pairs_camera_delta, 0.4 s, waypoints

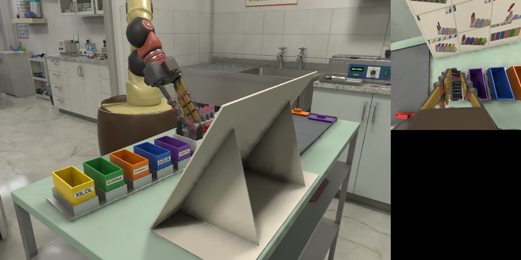R -19 -36 819, 49 87 -4, -68 36 -64, 25. Base. Camera 1226, 0 -95 -32

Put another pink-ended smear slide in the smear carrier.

position x=+2 y=+1 z=+4 rotation rx=-3.5 ry=-1.1 rz=+3.0 grip=-8
